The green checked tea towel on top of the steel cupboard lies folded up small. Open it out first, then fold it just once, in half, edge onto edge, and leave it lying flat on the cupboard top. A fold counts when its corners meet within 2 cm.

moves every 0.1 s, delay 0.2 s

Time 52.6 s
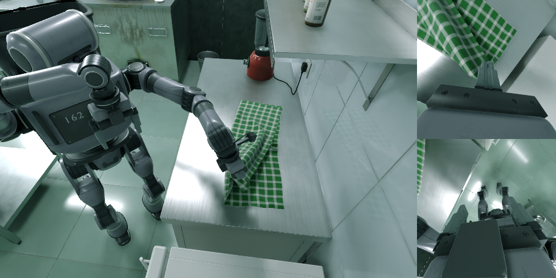C546 R436623372501600500421500439094e365583361 L525669369531594509536497407002e484633430

Re500500500 L462509509507468508500e492490491
L462514509508468506500e494487494
L461517510509467505500e496488495
L460520510511467503500e496496497
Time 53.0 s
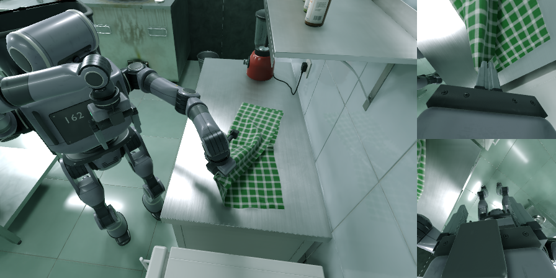C546 R436623372501600500421500439094e365583361 L508670373508595529576513436002e479629424

Re500498499 L457523510512468502500e498501497
L457529510512471500500e499506498
L462532510511475499500e501510499
L471528507507483499500e501504500
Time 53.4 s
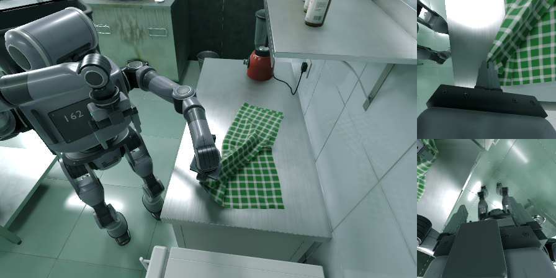C546 R436623372501600500421500439094e365583360 L490679376488590543595523479002e478629422

L479525505504490499500e498494498
L485523504502493498500e494484494
L490519503501495499500e492484493
L494515502500497499500e495493495
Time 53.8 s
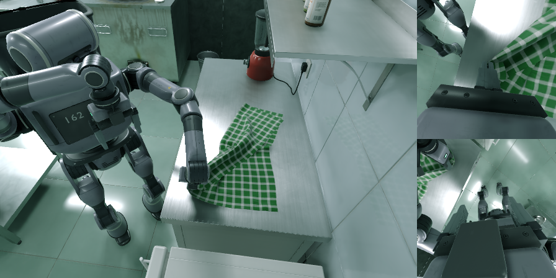C546 R436623372501600500421500439094e365583360 L479690379480585549598521503002e477627421

L497509501e498498498
L499504501500500500500
hold
hold
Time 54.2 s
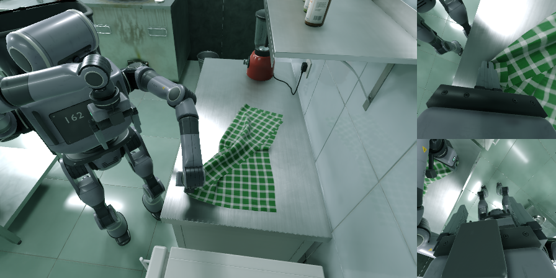C546 R436623372501600500421500439094e365583360 L477695379480585548598520506002e476625420

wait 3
L502496500
L503490501
L506481502
L508474503
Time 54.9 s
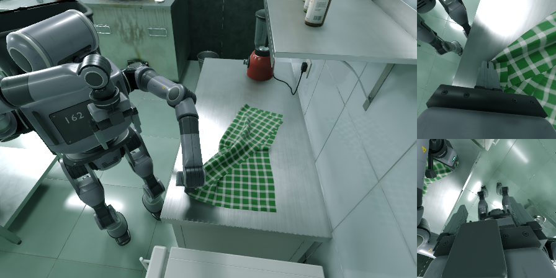C546 R436623372501600500421500439094e365583361 L477693380480585548598520506002e476624421

L509469503500501501500
L509470503
L507477502
L504485502
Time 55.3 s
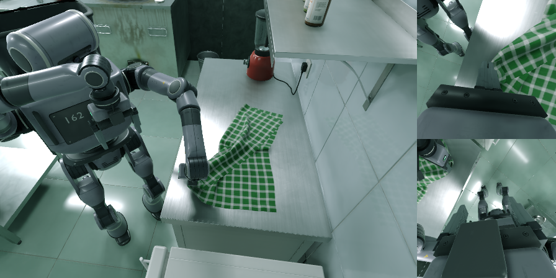C546 R436623372501600500421500439094e365583361 L481682381480585548598521505002e477618423

L502493501
hold
hold
hold
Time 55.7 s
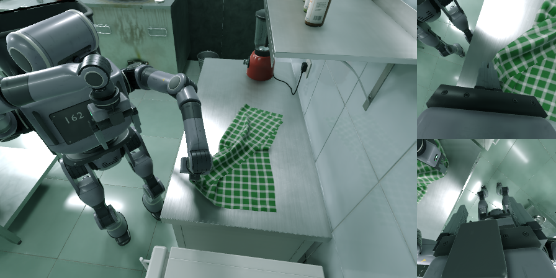C546 R436623372501600500421500439094e365583361 L482678381479585548598521505002e477617424

hold
L497505499497501499500
L494512497494503498500
L490521496489505497500
L488528495485507497500e508487515
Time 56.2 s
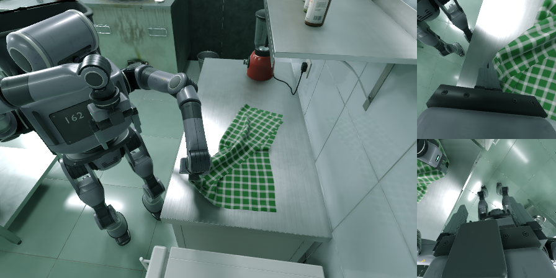C546 R436623372501600500421500439094e365583361 L481680381482587545598520502002e478616425

L488530495482509496500e506483515
L490529495482509496500e504483514
L493523497486508497500e503489510
L497515498490506498500e502493507
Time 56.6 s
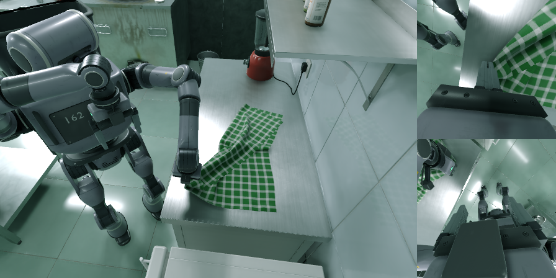C546 R436623372501600500421500439094e365583360 L476692379491596525598512487002e480610431

L499507499e501496504
hold
hold
L500501500500500500500
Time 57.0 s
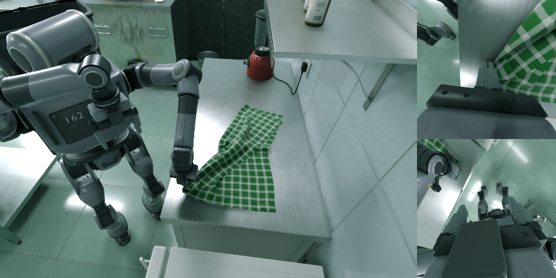C546 R436623372501600500421500439094e365583360 L475696378494598517598509481002e481608433

hold
L500500500500500500530
hold
hold
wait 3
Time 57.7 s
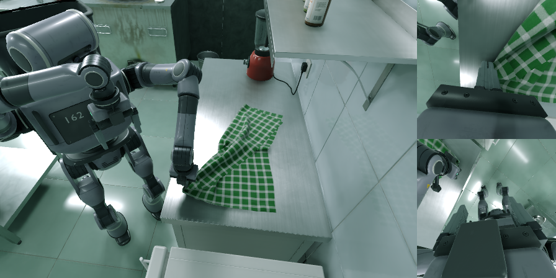C546 R436623372501600500421500439094e365583360 L475696378494598517598509481003e481608433

L500499500
L498494500
L497487501499500500500e497489503
L499476505497504500500
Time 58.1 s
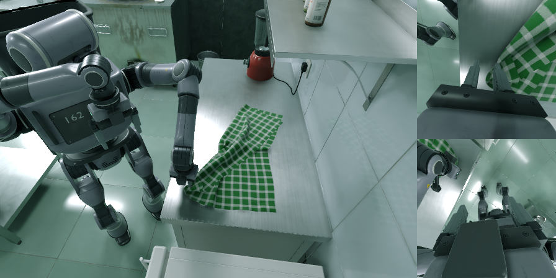C546 R436623372501600500421500439094e365583360 L475696378494598517598509481032e481608433

L504467511495510499500
L514465523492520498500
L523470535489528497508e523490563
L532478541490531495500e530511573
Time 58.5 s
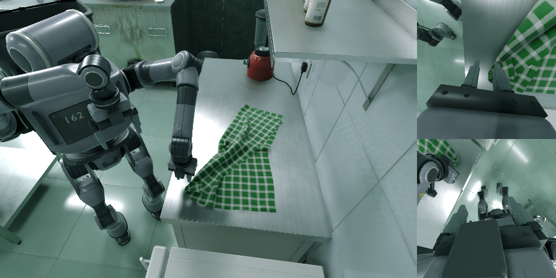C546 R436623372501600500421500439094e365583360 L476685381497599512595506471032e482599443

L538484541493530494500e529530571
L543489540496527493500e520533563
L545491538498524493500e512531556
L547492538499522493500
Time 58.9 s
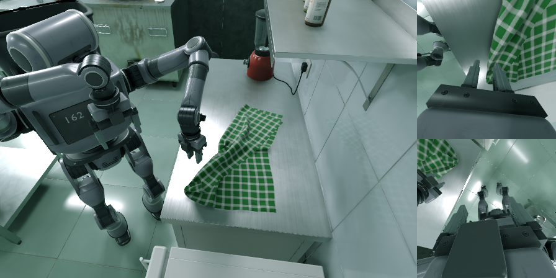C546 R436623372501600500421500439094e365583360 L490676398507600498574494434036e493607473

L548494537499521493500
L548496536499521493500
L548497535500520492500
L549497535500520491500
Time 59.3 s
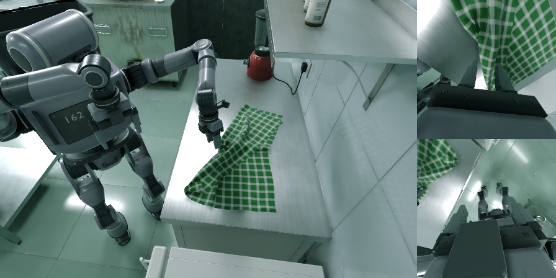C546 R436623372501600500421500439094e365583360 L510673414515598492549485414040e494617493

L549498535500521491500
L550500535500521489500
L549501535500521488500
L549504535499521486500
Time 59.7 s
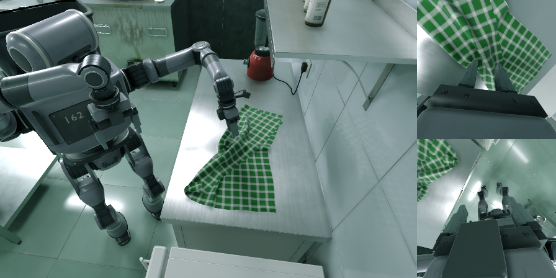C546 R436623372501600500421500439094e365583360 L531672429524596485520480404040e491626506

L550506535498521484500
L550509534498521483500
L549510533499520483500
L549513532500519482500
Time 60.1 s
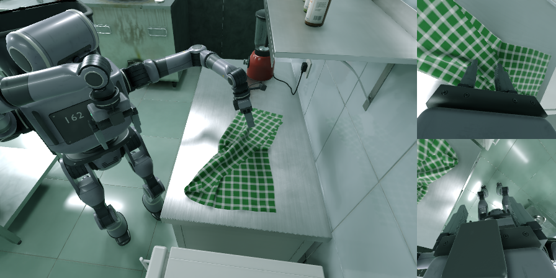C546 R436623372501600500421500439094e365583360 L552674444537589474487477404040e486633515

L549514532501518482500
L548517532502517483500
L547518530502515484500
L542519527503512487500
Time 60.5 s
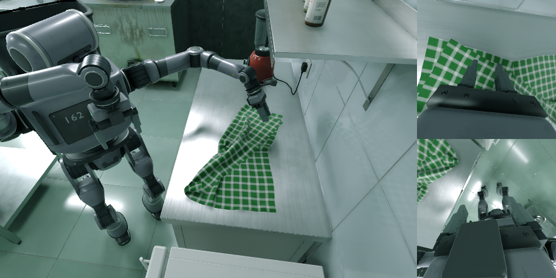C546 R436623372501600500421500439094e365583360 L572679458549579463457485411040e484635517

L534518521504509490500
L524514514503506492500
L515510508502504495500
L508505504
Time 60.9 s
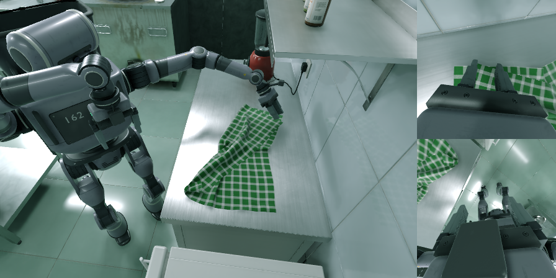C546 R436623372501600500421500439094e365583360 L588687468556571457441497419040e489633509

hold
hold
hold
R504504500500503499500 L500501499
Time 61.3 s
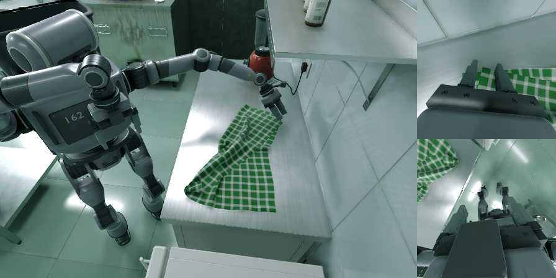C546 R436623372501600500421500439094e365583360 L591689470557570456439500421040e491634506

R510509499500508497500 L500502499
R517517499501515494500 L500502499499501499500
R524523498501521491460 L500503499
R531530498503527488460 L500504499499501499500
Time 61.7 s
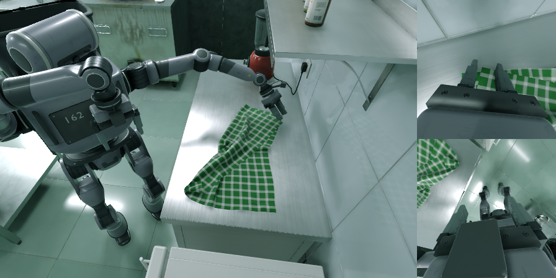C546 R439625371504600500416503445094e366584360 L591689470557570456439500421040e491634506

R536535498505532486460 L501504498498501499500
R538538498508536485500e508509498 L500504498
R539538498511537484472e509509500 L500504498498501500500
R537536499514537484500 L500504498498501499500
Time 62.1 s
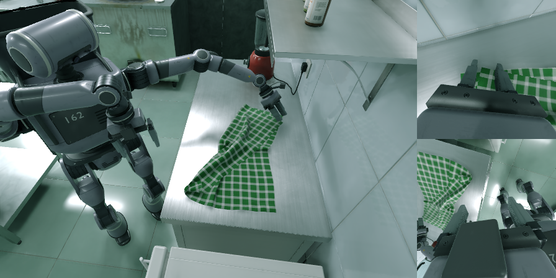C546 R452638370521598500403521484065e369588359 L591690469557568454438499422040e491635506

R535533499516536484500 L501504499498501499500
R533531500519536485500 L500503498499501499500
R532530501522535485500 L500503498499501499500
R531530502525533486500 L500503499499501499500
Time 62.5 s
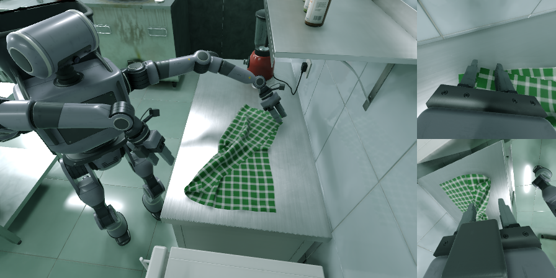C546 R467653370543590503417538539053e373593358 L591692468557566451437498422040e491636505

R531532502526532487500 L500503499499501500500
R533535501527531489500e517531497 L500504498498501500500
R533537502526528490500e519541494 L501505498498501499500
R530536502522522493500e518543497 L501505499499501499500
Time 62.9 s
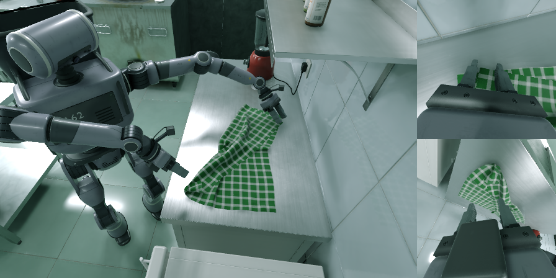C546 R480666370562578508453528584053e379602358 L591693468557565449436497423040e492637504

R524532503517517495500e516539501 L500503499499501499500
R517522502511511497500e511528503 L500502499498501499500
R511515502507507499500e506519503 L500502499
Re504509502
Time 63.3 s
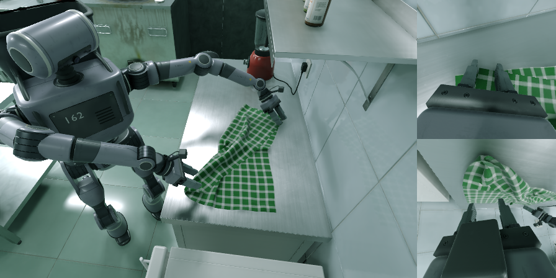C546 R492680371571569510482504598053e386618357 L592695467557563447435496424040e492638504

R501503501501501500500
hold
hold
hold
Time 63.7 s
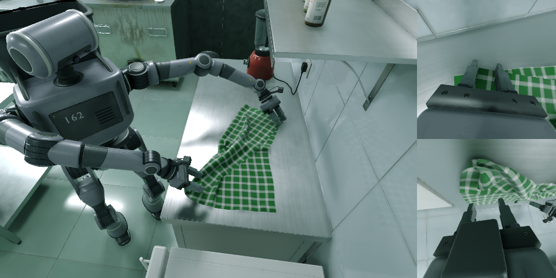C546 R494683371572568510486500599053e387620358 L592695467558562446434496425040e492638503

L500503501
L500505501500501501500
L500506501
hold
R501500500
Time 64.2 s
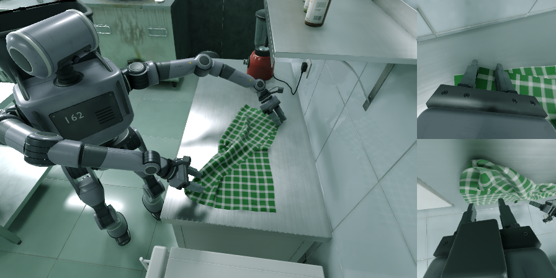C546 R493683371572568510486500599053e387620358 L592696467557562446434495425040e492639502

L500504501501500500500
hold
hold
hold
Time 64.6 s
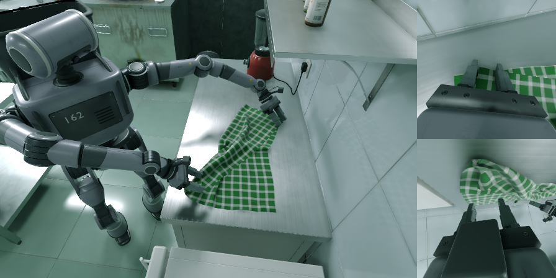C546 R493683371572568510486500599053e387620358 L592696467557561445434495425040e492639502

hold
hold
L500504501501500500460
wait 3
L500504501
hold
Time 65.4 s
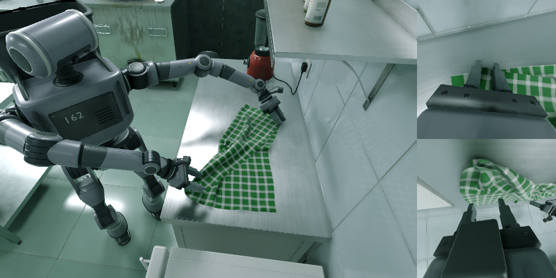C546 R493682371572568510486500599053e387620357 L592696467557561445434495425003e492639502

hold
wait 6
R501504500500501501500 L500502501
R500509501500502502500e502504502 L499499501
R499515502499503502500e503508502 L498494501
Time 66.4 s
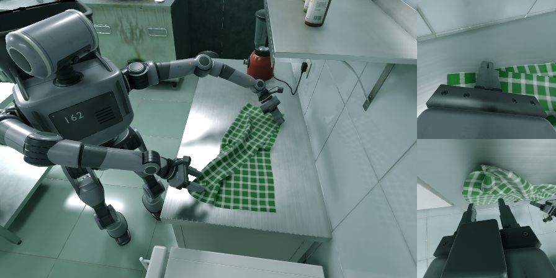C546 R493683371572568510486500599053e387620358 L592696467557561446434495425003e492639503

R499519502499503502500 L496488501
R499522502 L494483500
R500521500500500501500e502520498 L492481499
R500517500e499519496 L492485498
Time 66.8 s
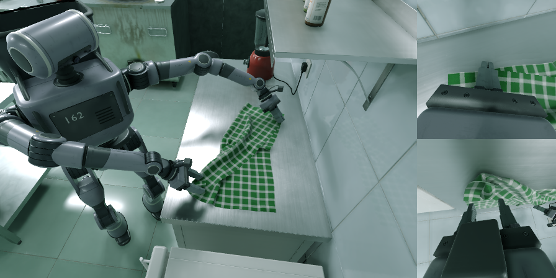C546 R493689372570571507490500600053e388624359 L591693467557562446434496425003e490636507

R500510499e500512498 L494490498
R500504501e501504500 L497495499
Re500500500
hold
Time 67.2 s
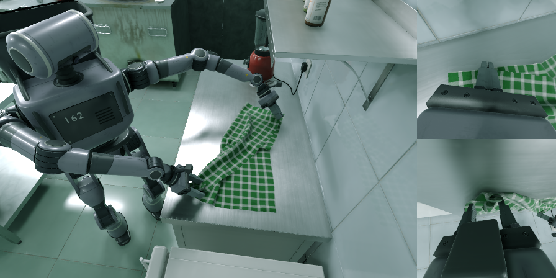C546 R493695372570571507490500599053e388630358 L588687467557562446434496425003e488635512

hold
hold
hold
R500500500500500500494
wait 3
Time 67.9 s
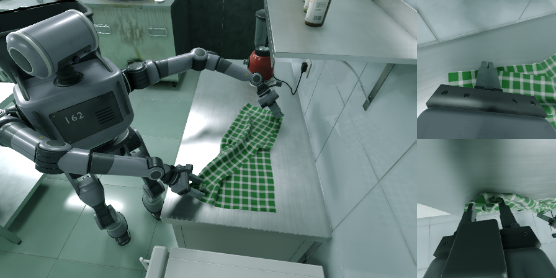C546 R493695372570571507490500599053e388630358 L588687467557562446434495425003e488635512

R500500500500500500494
hold
R500500500500500500494
hold
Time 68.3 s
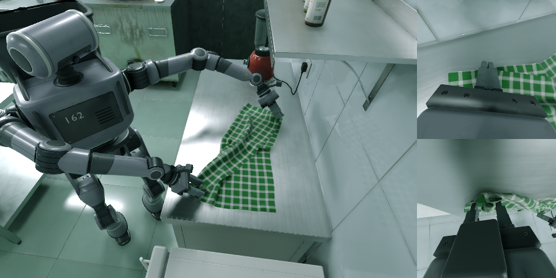C546 R493695372570571507490500599040e388630358 L588687467557562446434495425003e488635512

R500500500500500500494
hold
R500500500500500500494
hold
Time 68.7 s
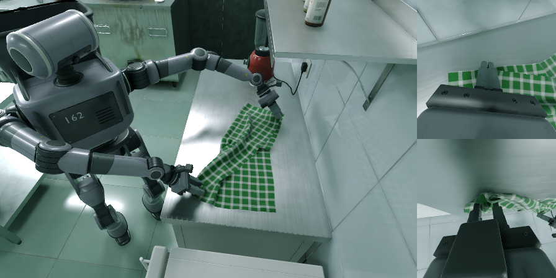C546 R493695372570571507490500599028e388630358 L588687467557562446434495425003e488635512

R500500500500500500494
hold
R500500500500500500494
hold
